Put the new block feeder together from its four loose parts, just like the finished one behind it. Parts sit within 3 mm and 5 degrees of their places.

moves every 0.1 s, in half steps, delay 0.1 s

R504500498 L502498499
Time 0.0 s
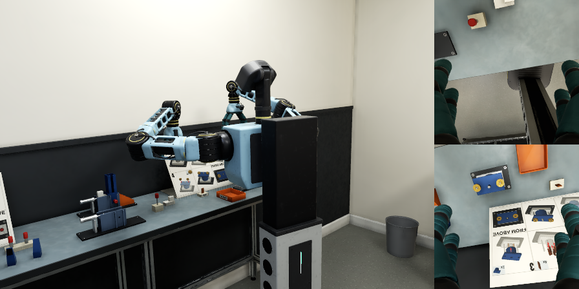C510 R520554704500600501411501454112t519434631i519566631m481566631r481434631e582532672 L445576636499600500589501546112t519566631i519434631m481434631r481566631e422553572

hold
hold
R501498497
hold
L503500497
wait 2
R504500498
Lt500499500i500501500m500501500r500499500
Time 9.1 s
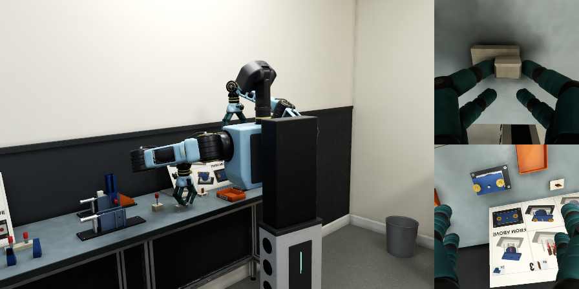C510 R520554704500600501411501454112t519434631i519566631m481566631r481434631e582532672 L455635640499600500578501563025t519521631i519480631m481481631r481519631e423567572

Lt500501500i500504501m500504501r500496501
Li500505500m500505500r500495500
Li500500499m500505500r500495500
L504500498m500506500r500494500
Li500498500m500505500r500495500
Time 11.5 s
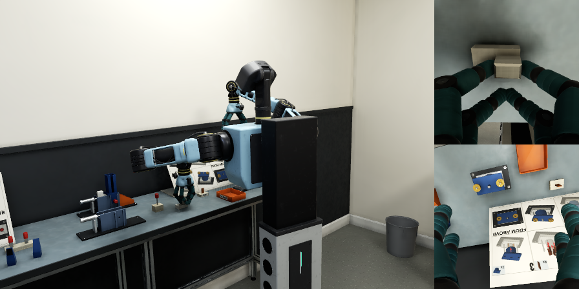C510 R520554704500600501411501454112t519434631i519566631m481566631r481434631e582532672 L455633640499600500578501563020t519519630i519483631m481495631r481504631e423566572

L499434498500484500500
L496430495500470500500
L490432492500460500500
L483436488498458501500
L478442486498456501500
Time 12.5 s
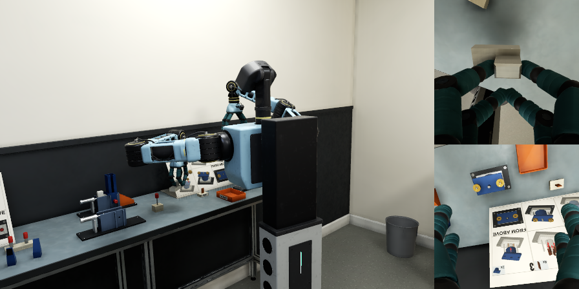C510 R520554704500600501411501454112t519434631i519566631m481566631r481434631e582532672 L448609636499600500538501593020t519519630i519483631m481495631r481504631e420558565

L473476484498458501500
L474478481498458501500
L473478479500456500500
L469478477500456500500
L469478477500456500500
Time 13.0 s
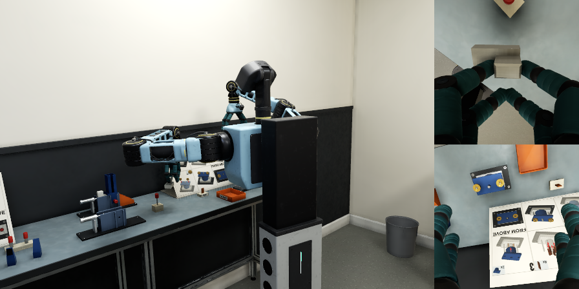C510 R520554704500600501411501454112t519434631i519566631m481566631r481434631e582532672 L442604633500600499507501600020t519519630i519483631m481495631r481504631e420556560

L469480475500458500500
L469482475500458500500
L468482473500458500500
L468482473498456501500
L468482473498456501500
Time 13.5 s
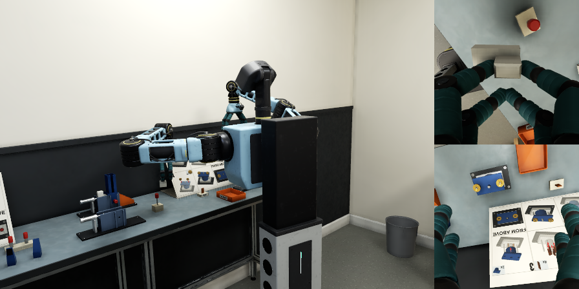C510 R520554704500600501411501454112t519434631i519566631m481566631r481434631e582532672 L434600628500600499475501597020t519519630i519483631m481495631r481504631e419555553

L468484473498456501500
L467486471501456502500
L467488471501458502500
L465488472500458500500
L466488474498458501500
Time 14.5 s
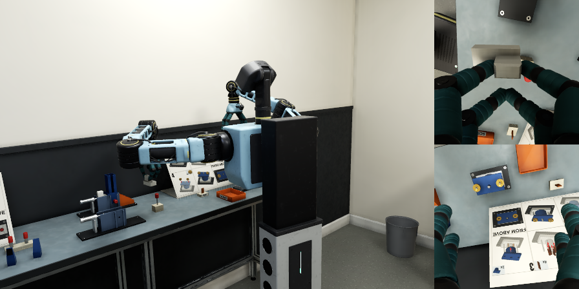C510 R520554704500600501411501454112t519434631i519566631m481566631r481434631e582532672 L419596617501600499421501562020t519519630i519483631m481495631r481504631e420554541

L462498471499458503500
L462498471499456503500
L461496472500456500500
L460496474500456500500
L461498472500458500500
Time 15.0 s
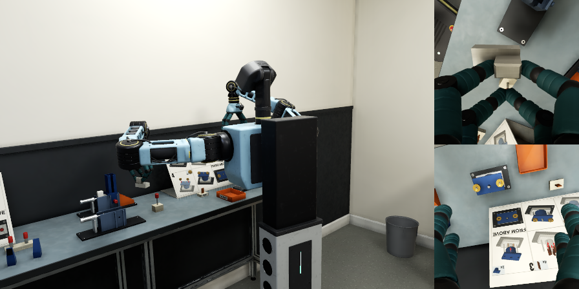C510 R520554704500600501411501454112t519434631i519566631m481566631r481434631e582532672 L410595611501600499406501534020t519519630i519483631m481495631r481504631e421553536

L462498471499458503500
L462498469501456502500
L460498470501456502500
L458500471500456500500t500482493i500531483
L456502472498458501500
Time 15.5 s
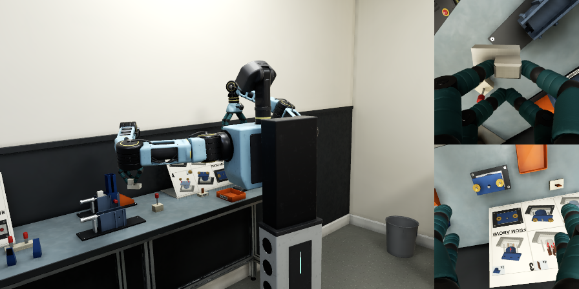C510 R520554704500600501411501454112t519434631i519566631m481566631r481434631e582532672 L401596605501600500400501502020t519519630i519483631m481495631r481504631e422553532

L455502470498458501500
L454500471501456502500
L454500471501456502500
L456502472501458502500
L471502480500472500500
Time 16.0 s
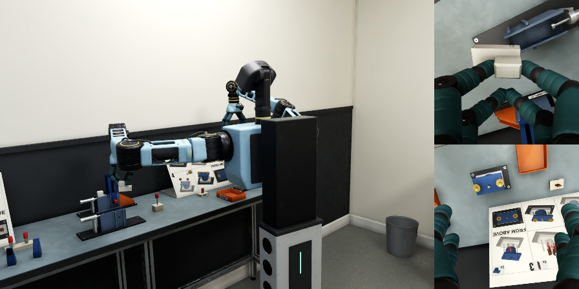C510 R520554704500600501411501454112t519434631i519566631m481566631r481434631e582532672 L390596600501600500405501470020t519519630i519483631m481495631r481504631e423553531

hold
hold
L504498498
L504498498499500503500
hold
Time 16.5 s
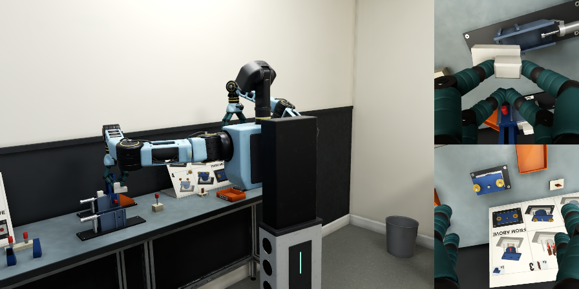C510 R520554704500600501411501454112t519434631i519566631m481566631r481434631e582532672 L387597598501600500408501461020t519519630i519483631m481495631r481504631e423553531

hold
L486500489500486500500
L470500478500472500500
L459502473500464500500
L462502475500464500500
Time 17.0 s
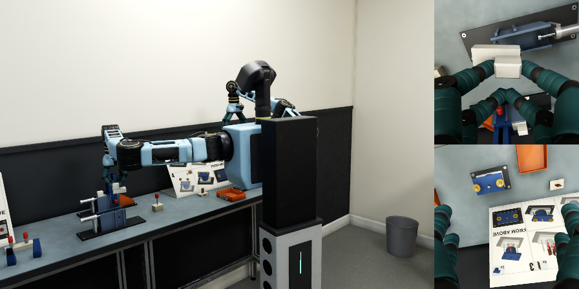C510 R520554704500600501411501454112t519434631i519566631m481566631r481434631e582532672 L384597596501600500412501453020t519519630i519483631m481495631r481504631e423553531

L469502481500472500500
L478502486501478502500
hold
hold
hold
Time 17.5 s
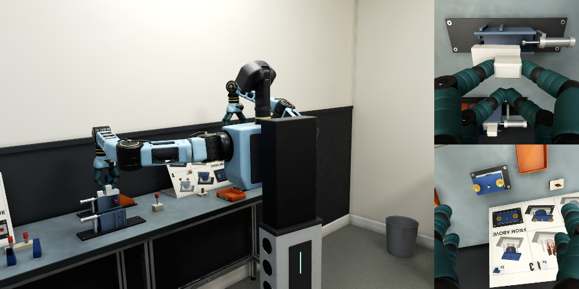C510 R520554704500600501411501454112t519434631i519566631m481566631r481434631e582532672 L378598593501600500421501438020t519519630i519483631m481495631r481504631e423553531

hold
hold
hold
L504498500
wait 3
L500502496
L496508491
L490516487501500497500
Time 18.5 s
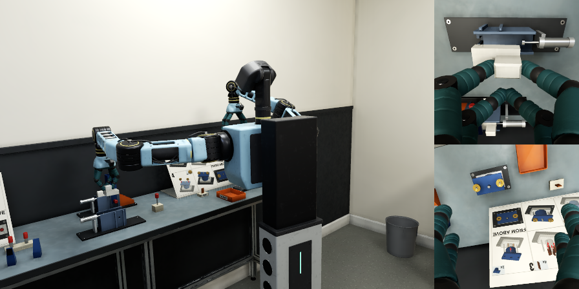C510 R520554704500600501411501454112t519434631i519566631m481566631r481434631e582532672 L378598593500600500422500438020t519519630i519483631m481495631r481504631e423553531

L484524483
L481532482
L483536482502498499500
L488540483502498499500i500531481
L492540486
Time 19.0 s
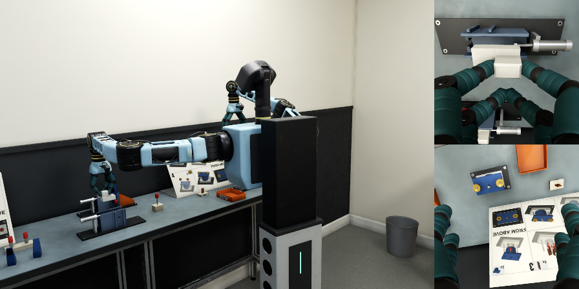C510 R520554704500600501411501454112t519434631i519566631m481566631r481434631e582532672 L374605589502600501422502438020t519519630i519483631m481495631r481504631e423554530

L497540493502500499500
L501536497
L503530501
L503520501
L502510499
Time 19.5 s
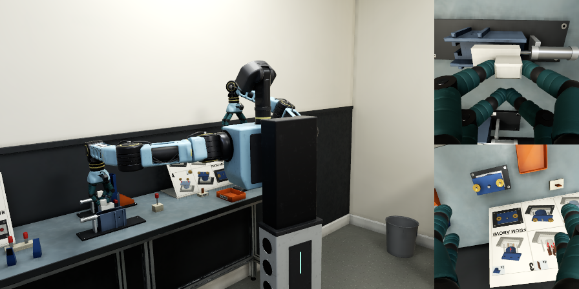C510 R520554704500600501411501454112t519434631i519566631m481566631r481434631e582532672 L373613589503600502422504438019t519519630i519484630m481495631r481504631e423555530

L504502498
hold
hold
hold
L500500500
L498504501
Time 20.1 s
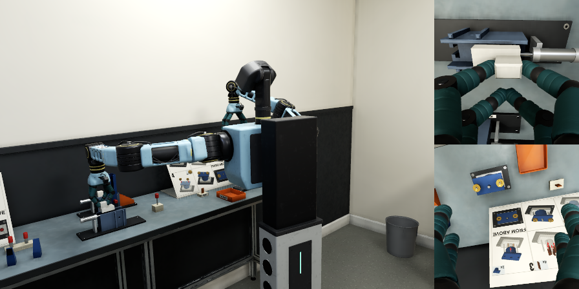C510 R520554704500600501411501454112t519434631i519566631m481566631r481434631e582532672 L373614588503600502422503438019t519519630i519484630m481495631r481504631e423555530

L500506500498500501500
L502504499
L504502498
hold
hold
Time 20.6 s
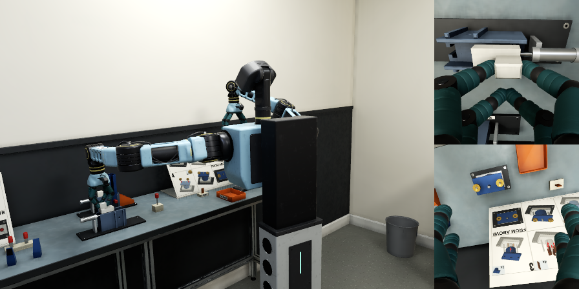C510 R520554704500600501411501454112t519434631i519566631m481566631r481434631e582532672 L372615589503600501422503438019t519519630i519484630m481495631r481504631e423555531

hold
L502500499
L503502501
L503504501
L503504501
L504506498
L504506498
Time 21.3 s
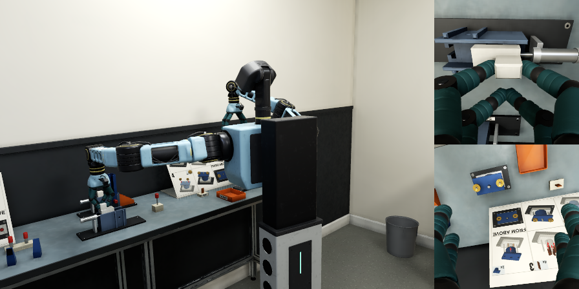C510 R520554704500600501411501454112t519434631i519566631m481566631r481434631e582532672 L372617589503600501422503438019t519519630i519484630m481495631r481504631e423555531

L504506498
L502506499
L503508501
L503508501
L504508500
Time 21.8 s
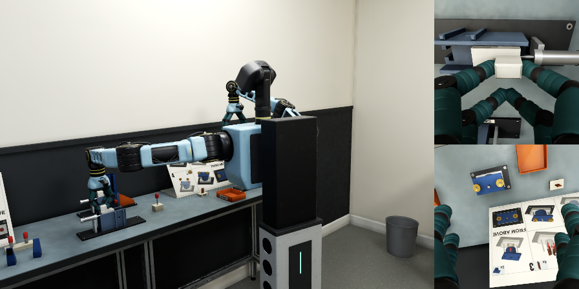C510 R520554704500600501411501454112t519434631i519566631m481566631r481434631e582532672 L372619589503600501422503438019t519519630i519484630m481495631r481504631e423556531

L504506498
L504504498
L502502499
hold
hold
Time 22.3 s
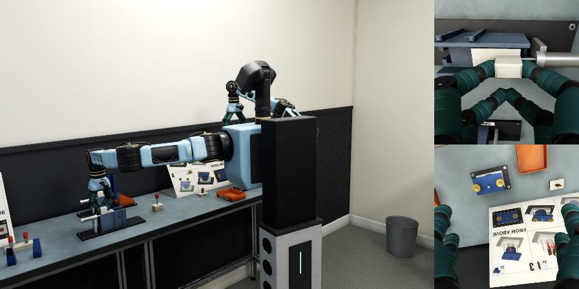C510 R520554704500600501411501454112t519434631i519566631m481566631r481434631e582532672 L372620589503600501422503438019t519519630i519484630m481495631r481504631e423556531

L502500499
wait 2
Lt500490497i500517493m500516491r500484491
Lt500501500i500500501m500499500r500499500
Lt500502500i500498500m500498500r500502500
Lt500504500i500496500m500496500r500504500
Lt500510500i500491499m500486499r500515499
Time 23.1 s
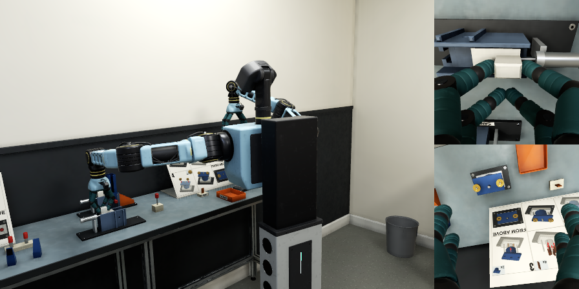C510 R520554704500600501411501454112t519434631i519566631m481566631r481434631e582532672 L372620589503600501422503438025t519522630i519481631m481492631r481507631e423556531

Lt500511501i500489500m500483500r500519500
L504498498t500505501i500494501m500485500
Lt500497501i500499501
L504492498t500495500
L501484497
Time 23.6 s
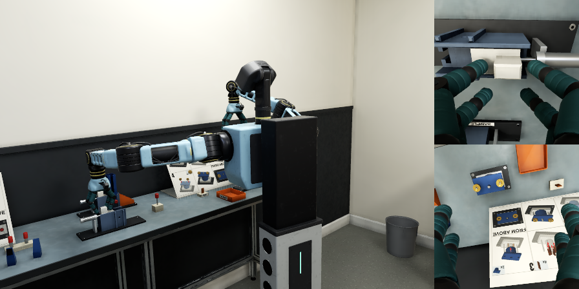C510 R520554704500600501411501454112t519434631i519566631m481566631r481434631e582532672 L372620589503600501422503438038t519527631i519473631m481475631r481525632e423556531

L502472499
L502460499
L505450502t500502500i500498500m500498500r500502500
L508442503
L517438508499500503500t500505500i500495500m500495500r500505500
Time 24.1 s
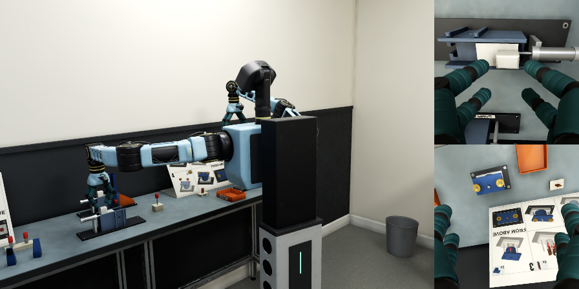C510 R520554704500600501411501454112t519434631i519566631m481566631r481434631e582532672 L372612589502600501422503438038t519527631i519473631m481473631r481527632e423555531

L526440514
L535444519t500505500i500495500m500495500r500505500
L541452523m500496500
L539462524498502501500t500503500i500496500m500496500r500504500
L532472521
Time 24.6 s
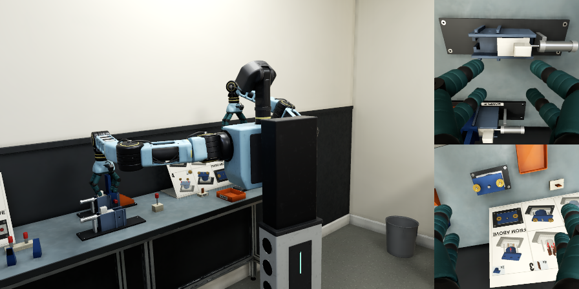C510 R520554704500600501411501454112t519434631i519566631m481566631r481434631e582532672 L379601593501600501422501438049t519533631i519467631m481467631r481532632e423554530

L522482514
hold
hold
hold
hold
L515496504t500501500
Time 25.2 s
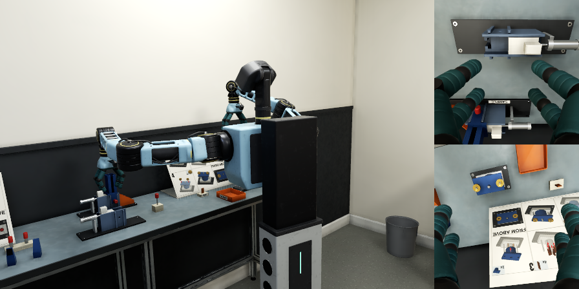C510 R520554704500600501411501454112t519434631i519566631m481566631r481434631e582532672 L381599595501600500421501438052t519534631i519466631m481466631r481534632e423553531

L530496513500502500500t500502500i500498500m500498500r500502500
L548494524500504500500
L566494534500508500500t500503500i500497500m500497500r500503500
L584494543500510500500t500502500
L595494549500512500500t500503500i500497500m500497500r500503500
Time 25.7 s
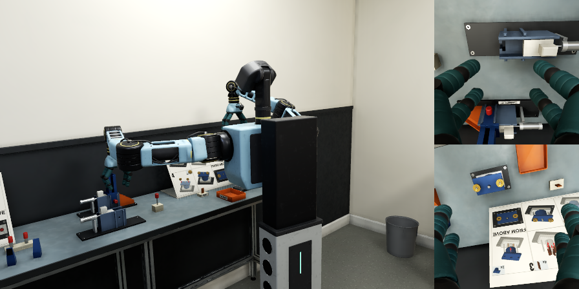C510 R520554704500600501411501454112t519434631i519566631m481566631r481434631e582532672 L391598600500600500419500441057t519537631i519463631m481464631r481536631e423553530

L601494553501512497500
L604492554501512497500t500503500i500497500m500497500r500503500
L603490556501512497500
L603488556499512498500t500503500i500497500m500497500r500503500
L604488558499512498500
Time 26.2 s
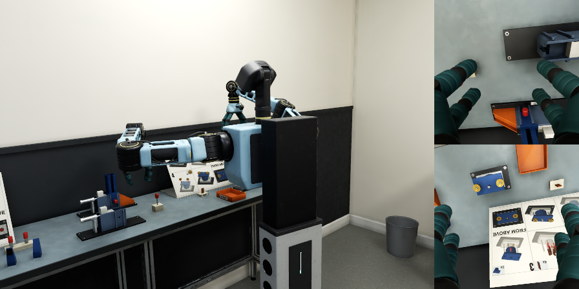C510 R520554704500600501411501454112t519434631i519566631m481566631r481434631e582532672 L413597611500600500414500448064t519540631i519460631m481460631r481540632e421555536

L604488558500512500500t500503500i500497500m500497500r500503500e485504559
L603490556502512499500e490502564
L605490555502512499500t500503500i500497500m500497500r500503500e491504568
L605490555501512497500t500502500e494504578
L604488554501512497500t500503500i500497500m500496500r500504500
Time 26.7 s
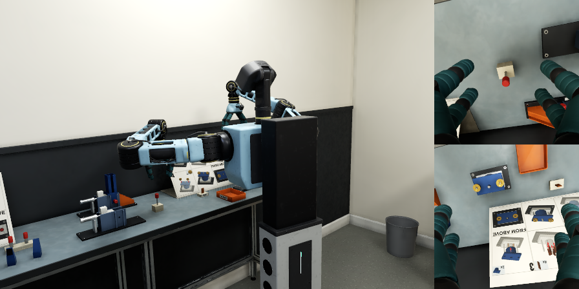C510 R520554704500600501411501454112t519434631i519566631m481566631r481434631e582532672 L435595624500600500410500456071t519544631i519457631m481457631r481543632e419556550

L602488554499514498500t500502500m500497500
L599488553500514500500t500503500i500497500m500497500r500504500
L599490553500512500500i500497500m500498500
L598492552502512499500t500502500i500497500m500497500
L595492549502510499500e521488585
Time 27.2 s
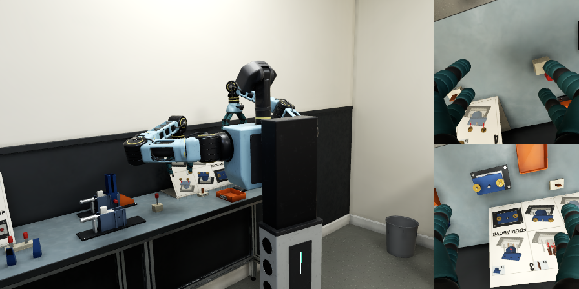C510 R520554704500600501411501454112t519434631i519566631m481566631r481434631e582532672 L456593635500600499407500464078t519547631i519453631m481453631r481547632e421556570

L585492542502510499500t500501500i500498500r500502500e522480576
L568492533502508499500t500501500e520482559
L550496523501506497500e519488542
L528496513e509498524
L513498505e505500511
